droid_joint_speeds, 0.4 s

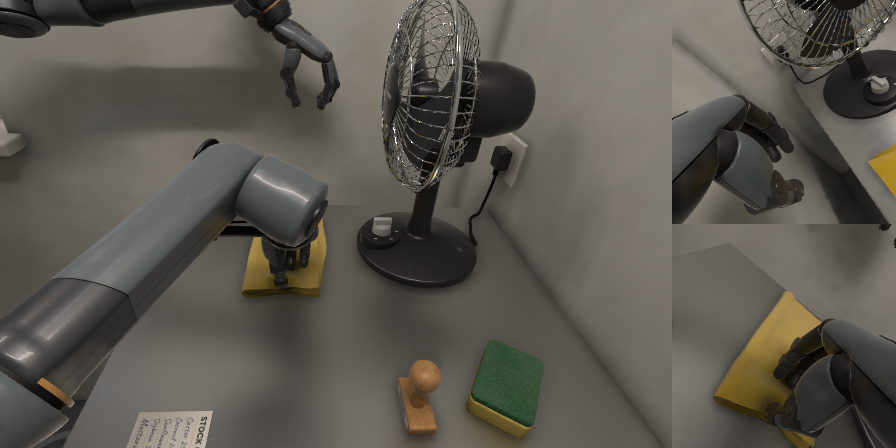R joints -7 49 2 117 69 -66 -29, 489 -330 21, 5 4 -100, 72 69 6, 25, tips 17 25 123, 25 67 124, 6 66 125, -14 67 121. L joints 84 3 -47 43 59 -64 5, 711 -158 202, 1 0 -100, -70 71 -1, 30, tips 17 -24 123, 26 -70 125, 6 -70 124, -15 -70 121. Torso joints 728. Camera 192 -670 403, 65 53 -55, 66 -75 6

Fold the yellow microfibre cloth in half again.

[0.00, 0.00, 0.00, 0.00, 0.00, 0.00, 0.00, 0.87, 0.000, 0.006, 0.000, -0.001, -0.011, 0.000, 0.000, -0.012, -0.002, 0.001, -0.012, 0.000, 0.00, 0.00, 0.00, 0.00, 0.00, 0.00, 0.00, 0.68, 0.000, 0.000, 0.000, 0.000, 0.000, 0.000, 0.000, 0.000, 0.000, 0.000, 0.000, 0.000, 0.000]
